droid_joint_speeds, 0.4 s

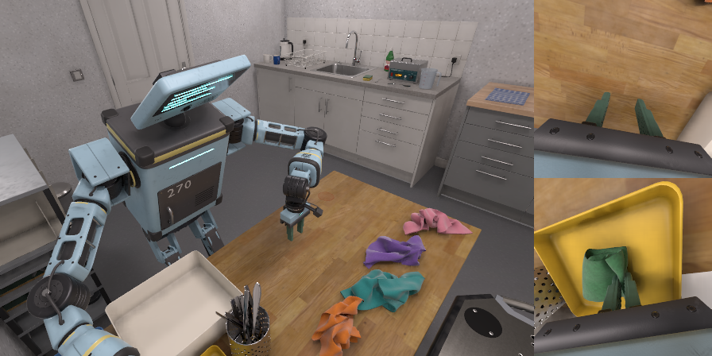R joints 78 46 -70 59 91 -72 7, 559 -376 783, 1 31 -95, 0 -95 -31, 8. L joints 93 47 -86 116 76 -88 69, 421 199 896, 0 0 -100, 0 -100 0, 45. Torso joints 457. Base. Camera 921 -415 1651, -60 59 -54, 72 70 -4

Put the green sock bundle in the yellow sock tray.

[0.02, 0.01, -0.02, 0.00, -0.04, 0.00, 0.03, 0.66, 0.00, 0.00, 0.00, 0.00, 0.00, 0.00, 0.00, 0.59, 0.000, 0.000, 0.000, 0.000]
